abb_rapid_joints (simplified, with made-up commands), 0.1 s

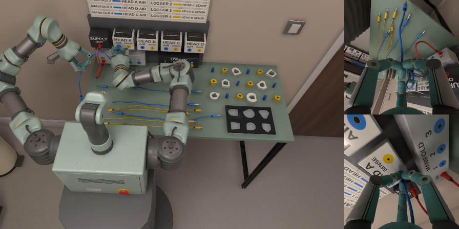R joints 91 10 -109 103 30 -95 18, 655 59 1045, 97 20 -15, -24 85 -48, 7, tips 0 -9 145, 9 3 145, -12 10 146. L joints 89 46 -60 102 -112 120 80, 476 179 1104, 0 -42 -91, 50 79 -37, 0, tips 0 10 133, 5 -3 133, -6 -3 131. Torso joints 351. Base. Camera -339 -192 2035, 53 -2 -85, 3 -100 5
T_ROB_R: MoveAbsJ [91.1,10.3,-109.2,102.8,30.3,-94.8,17.5], v10, fine, tool0;
T_ROB_R: g_MoveTo 6.5;
T_ROB_R: Set_thumb [0.0,-8.9,144.9];
T_ROB_R: Set_index [9.2,3.0,145.2];
T_ROB_R: Set_middle [-11.5,10.0,145.9];
T_ROB_L: MoveAbsJ [89.0,46.2,-60.1,101.6,-112.1,120.1,80.0], v10, fine, tool0;
T_ROB_L: g_MoveTo 0.0;
T_ROB_L: Set_thumb [0.0,10.4,133.4];
T_ROB_L: Set_index [4.5,-3.3,132.8];
T_ROB_L: Set_middle [-6.5,-3.4,131.4];
Set_torso [350.8];
Set_base [0.0,0.0,0.0];

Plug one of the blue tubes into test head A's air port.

T_ROB_R: MoveAbsJ [91.2,10.4,-109.1,102.9,30.3,-95.0,17.5], v20, fine, tool0;
T_ROB_R: g_MoveTo 14.1;
T_ROB_R: Set_thumb [0.0,8.1,133.9];
T_ROB_R: Set_index [-15.8,-9.1,126.2];
T_ROB_R: Set_middle [13.5,-8.0,126.9];
T_ROB_L: MoveAbsJ [89.1,46.2,-60.1,101.6,-112.1,120.2,80.1], v10, fine, tool0;
T_ROB_L: g_MoveTo 6.8;
T_ROB_L: Set_thumb [0.0,-5.1,120.5];
T_ROB_L: Set_index [-14.2,8.4,113.1];
T_ROB_L: Set_middle [11.3,6.3,114.7];
